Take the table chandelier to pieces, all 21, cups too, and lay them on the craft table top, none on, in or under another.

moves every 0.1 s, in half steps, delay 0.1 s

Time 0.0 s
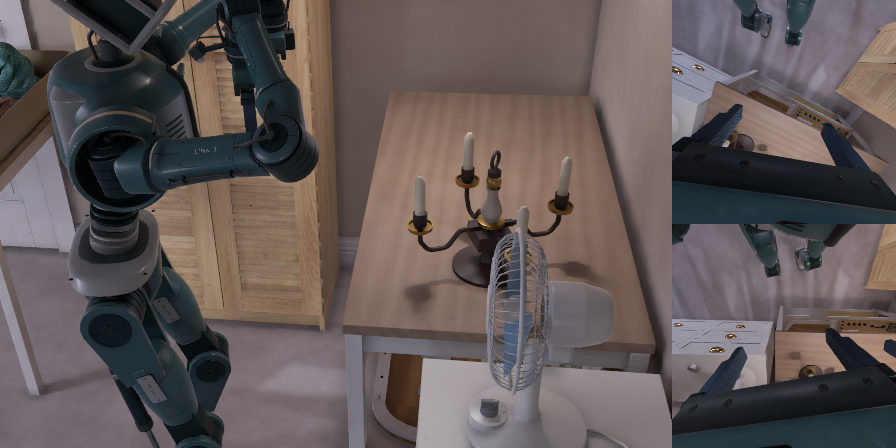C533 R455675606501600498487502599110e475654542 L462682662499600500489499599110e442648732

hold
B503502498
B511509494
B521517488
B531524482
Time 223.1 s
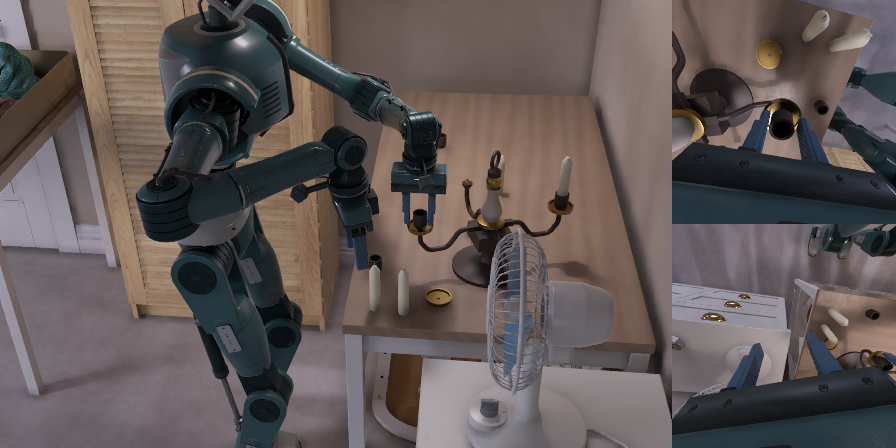C533 R502718560510600500477502597060e431668524 L536744628500600500402500518042e512706698

hold
hold
hold
L500500500500518500500
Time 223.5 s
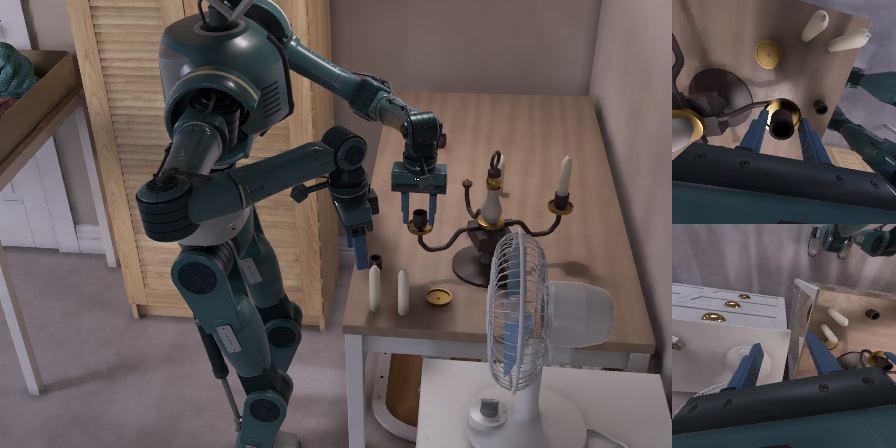C533 R502718560510600500477502597060e431668524 L536744628499600500402499518042e512706698

L500500500500538500500
L500498500500562500500
L500498500500584500500
L500500500500596500500e513478511
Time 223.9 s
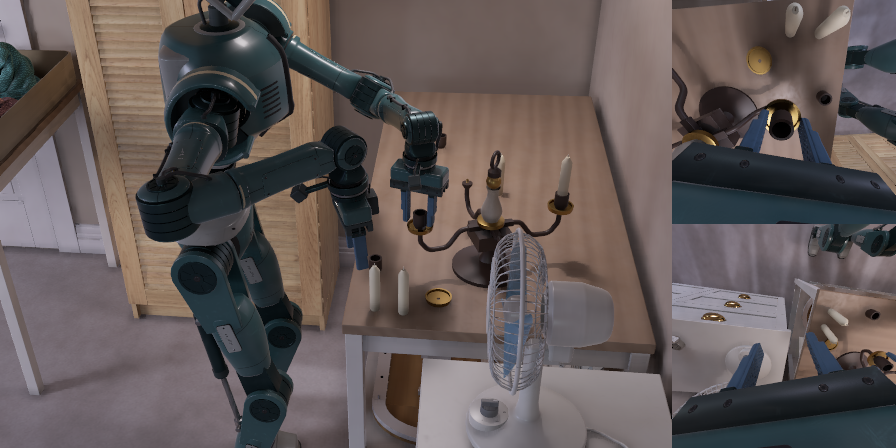C533 R502718560510600500477502597060e431668524 L535744627499600500418499557042e514703698

L500500500500604500500e513474511
L500500500500606500500e510478508
L500500500498606501500e510480506
L500500500501604502500e510480506
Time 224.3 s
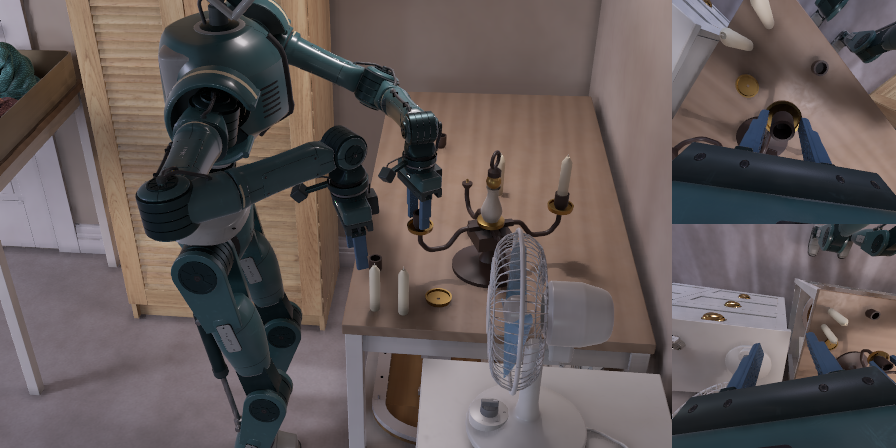C533 R502718560510600500477502597060e431668524 L535744627499600500481500598042e516698700

L500500500500606500500e509480502
L499500498500608500500e507482502
L500500500500606500500e507482502
L500500500500606500500
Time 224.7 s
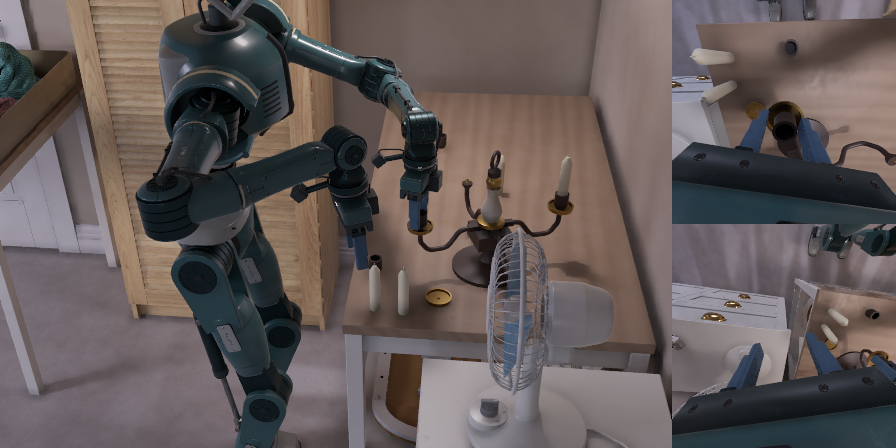C533 R502718560510600500477502597060e431668524 L534744627500600501548500588042e518695701

L500498500500606500500
L500500500500606500500
L500500500500604500500
L500500500500606500500
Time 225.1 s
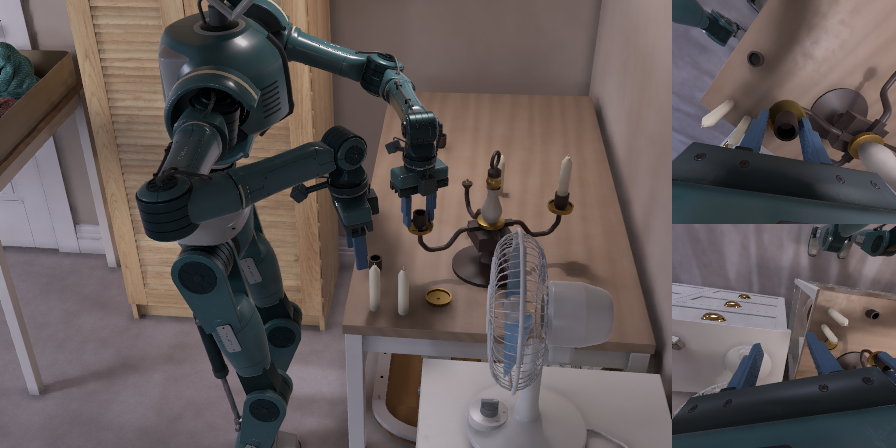C533 R502718560510600500477502597060e431668524 L534744627500600501598500520042e519692701

L500500500500606500500
L500500500500606500500e506480500
L500500500500606500500
L500500500500608500500
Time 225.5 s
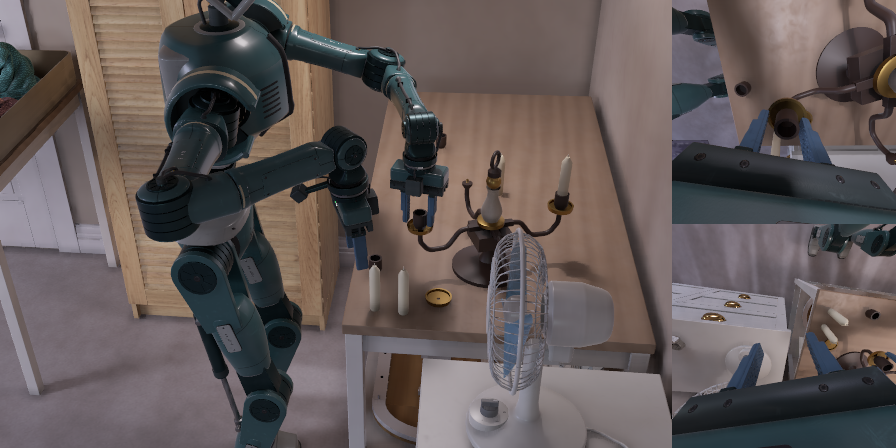C533 R502718560510600500477502597060e431668524 L534744628501600500583500445042e520688701

L500500500500606500500
L500500500500606500500
L500500500500606500500
L500500500500606500500e502484501
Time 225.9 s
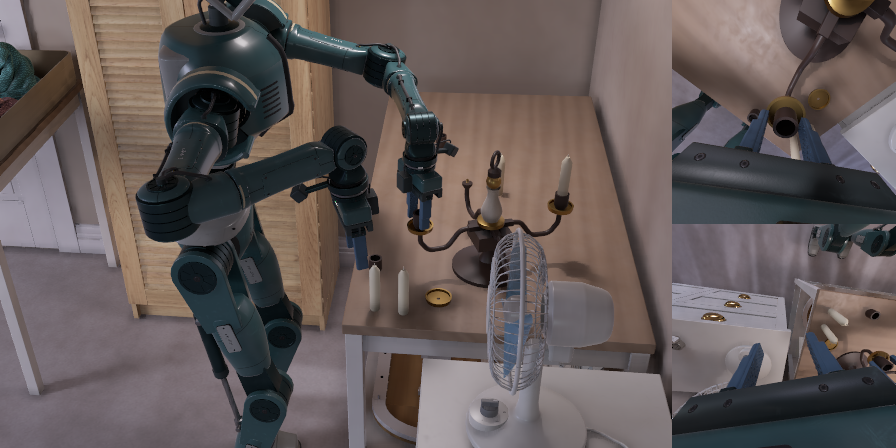C533 R502718560510600500477502597060e431668524 L534744628501600500520500402042e520687701

L500500500500606500500
L500500500500606500500
L500500500500606500500
L500498500500596500500
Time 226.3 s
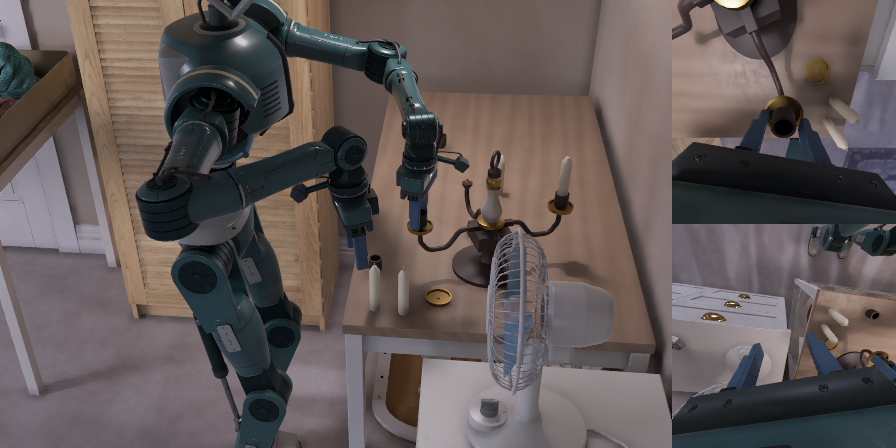C533 R502718560510600500477502597060e431668524 L535744629500600500454500411042e521684701

L500500500500580500500
L500500500500558500500
L500500500498538501500
L500500500498518501500
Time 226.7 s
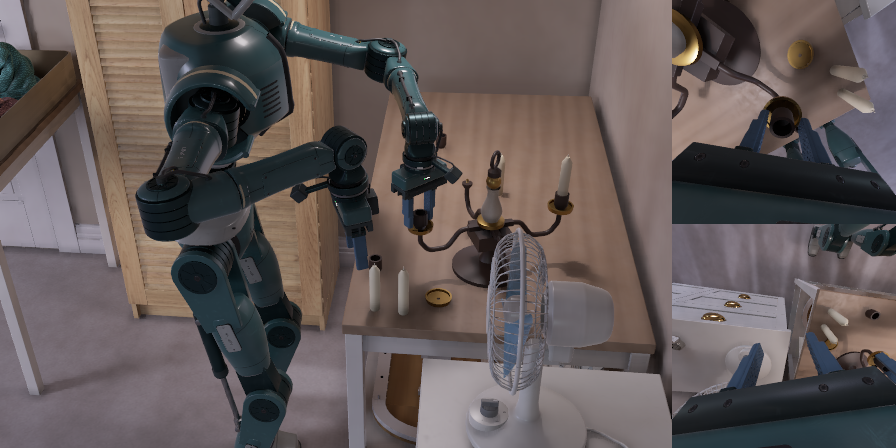C533 R502718560510600500477502597060e431668524 L535744628500600499415500447042e521684701

L500500500500506500500
hold
hold
L500500500500498500496
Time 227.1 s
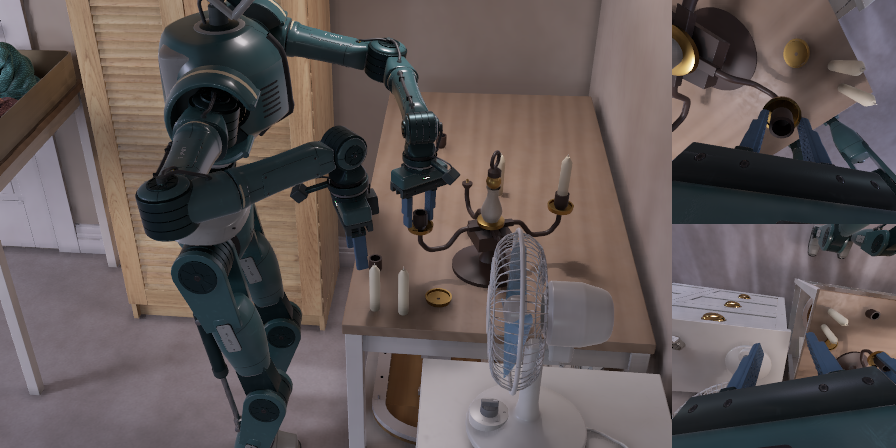C533 R502718560510600500477502597060e431668524 L535744628500600499413499451042e521683701

hold
L500500500500500500496
L500500500500500500496
hold
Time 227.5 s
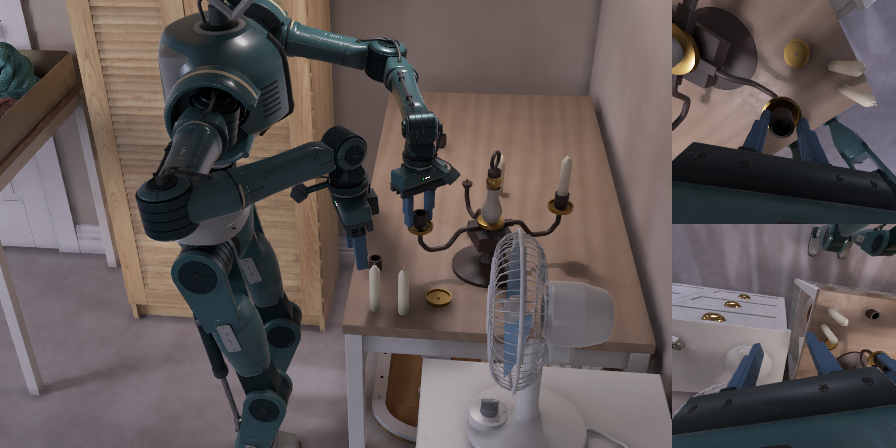C533 R502718560510600500477502597060e431668524 L536744628500600499413500451034e521683701

L498500499500500500496
hold
L495500497500502500496
hold
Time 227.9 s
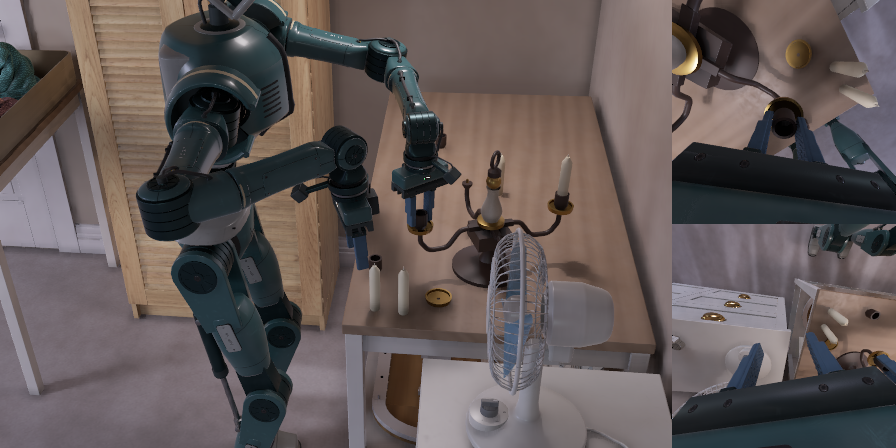C533 R502718560510600500477502597060e431668524 L536744629501600500413500451030e521683701

L495500497499500502496
L495500497499500502500
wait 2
L495500497499484502500e502496499
L495500497499464502500
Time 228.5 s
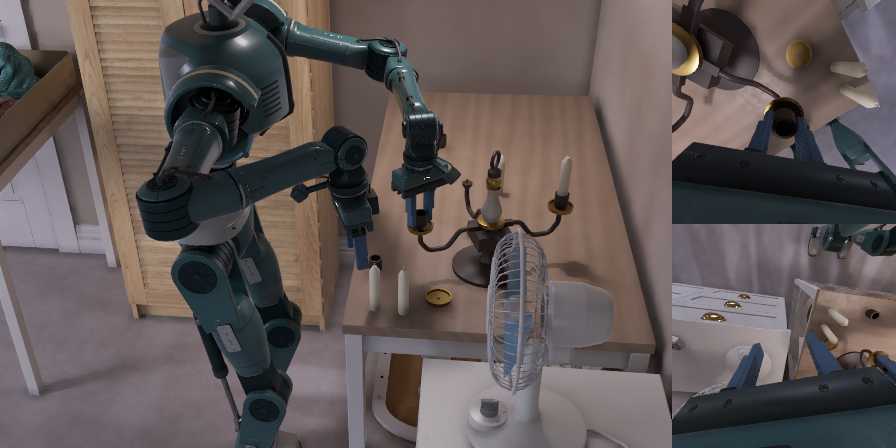C533 R502718560509600500477502597060e431668524 L536744628501600500414501450030e521683701

L495500497499438502500
L495500497499416502500
L495500497499402502500
L495500497499396502500
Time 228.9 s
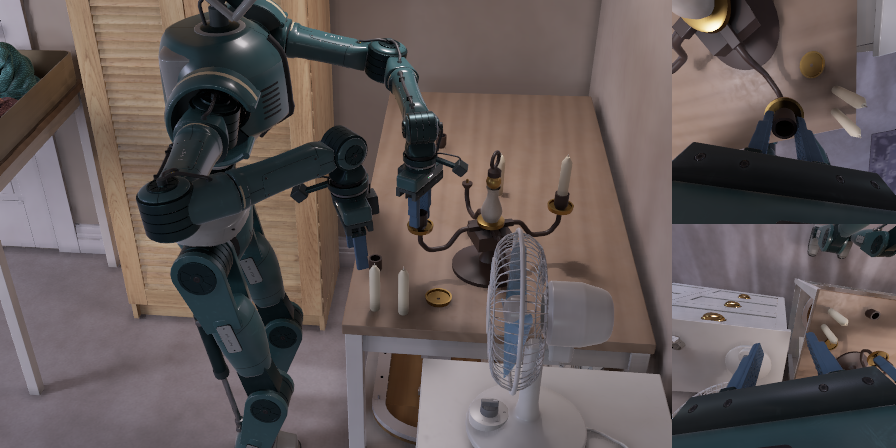C533 R502718560510600500477502597060e431668524 L536744629501600499456500410030e521684701

L496500499499392502500e498506501
L496500501501392502500
L496502501501394502500
L496502499501392502500
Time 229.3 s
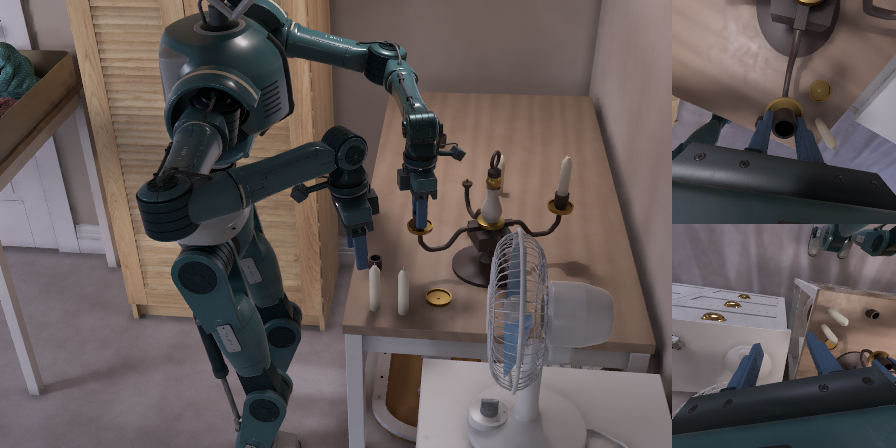C533 R502718560510600500477502597060e431668524 L535744628502600499532499405030e520686702

L496502501501392502500
L496502501501392502500e498508499
L496502501501392502500
L496502501501390504500
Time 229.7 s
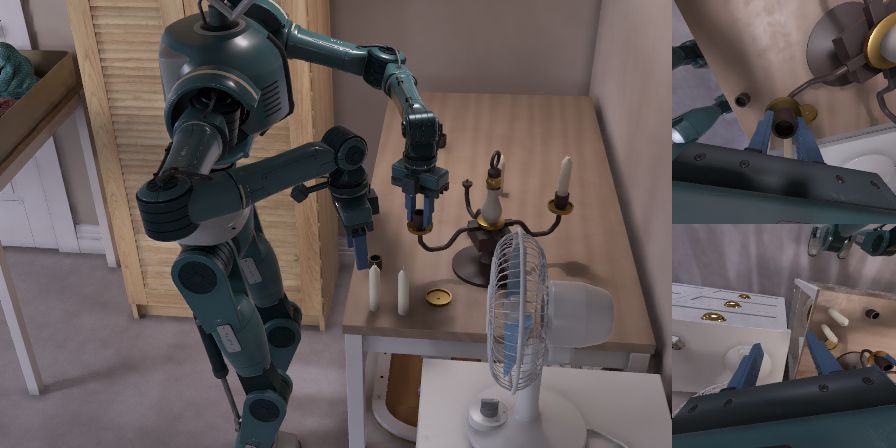C533 R502718560510600500477502597060e431668524 L535744628502600500590498456030e520688702

L494502502501392504500
L494502502501394504500
L494502502501392504500e497512497
L492502502499390504500
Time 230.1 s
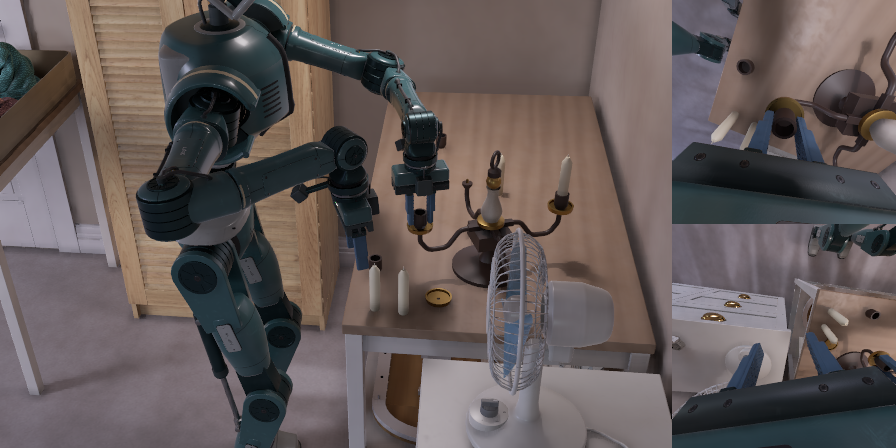C533 R502718560509600500477502597060e431668524 L535744627502600501595498532030e519691701

L492502502499392504500
L492502500499394504500
L490502501499392504500
L489502499499394504500
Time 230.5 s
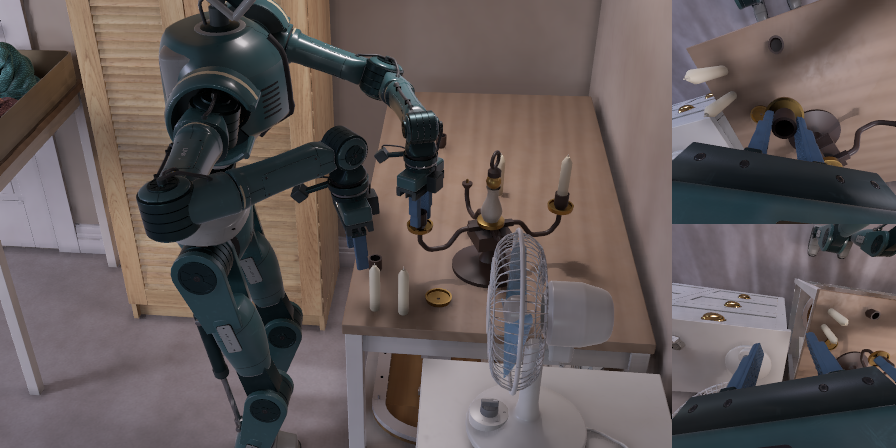C533 R502718560509600500477502597060e431668524 L536744627501600501544499590030e518695701

L489502499499394504500e493516496
L491500496499394504500e492514494
L491502496499394502500e490518494
L491502496499394502500e490522492
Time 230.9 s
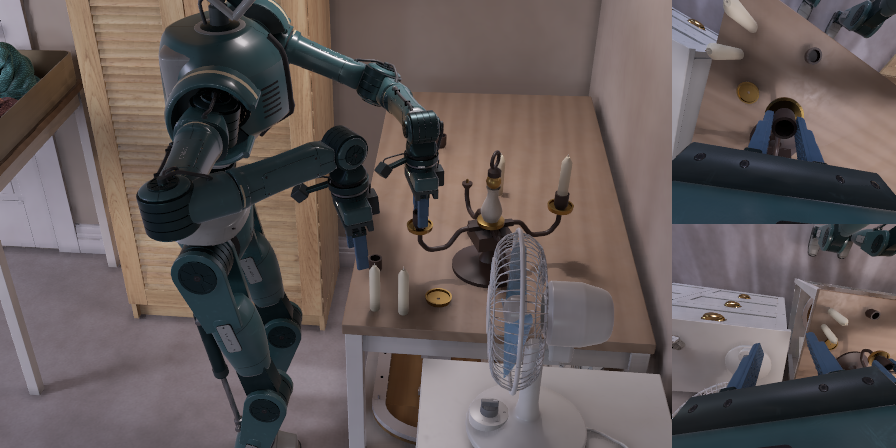C533 R502718560509600500477502597060e431668524 L536744627500600500468500595030e516698700

L491502496499394502500e489524491
L491502496499394504500e487524489
L491502496499404504500e487522489
L491504496501420504500e489518491
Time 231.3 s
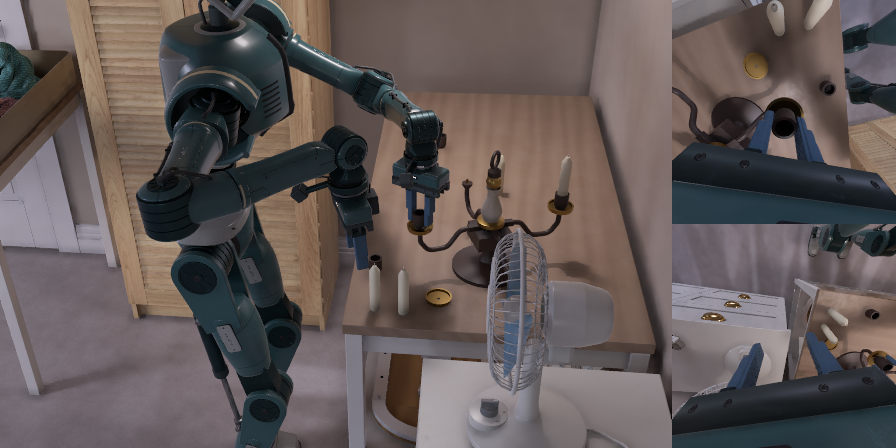C533 R502718560510600500477503597060e431668524 L537744628501600499413501548030e514703699

L493504496501440504500
L493504498501462504500
L493504498501480504500
hold
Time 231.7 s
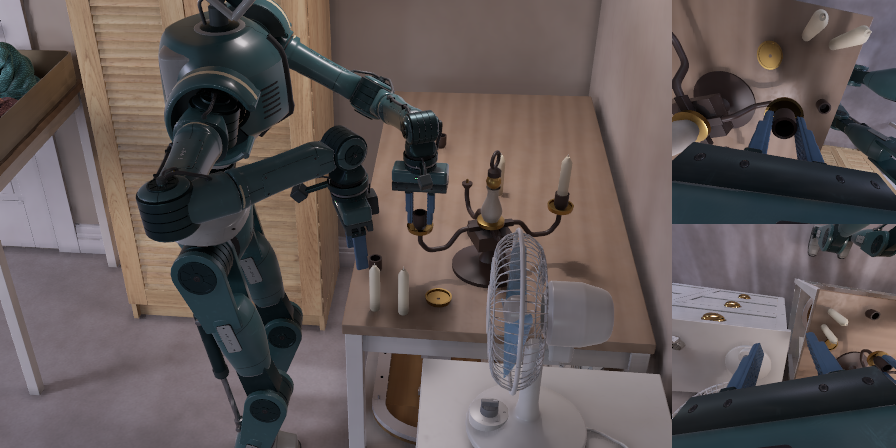C533 R502718560510600500477502597060e431668524 L537744628501600499402501519030e513705698

hold
L493504498501500504514
L493502498501500504512
hold
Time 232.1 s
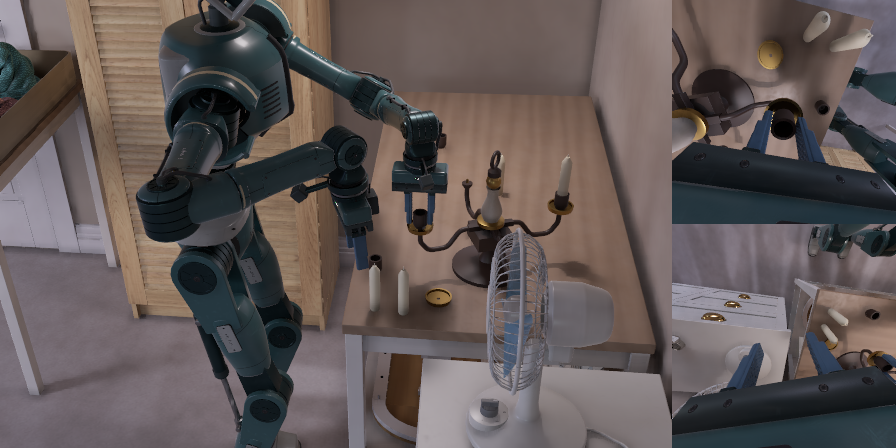C533 R502718560510600500477502597060e431668524 L536744627500600500402500518041e513705698

hold
hold
hold
hold
L500500500500518500500
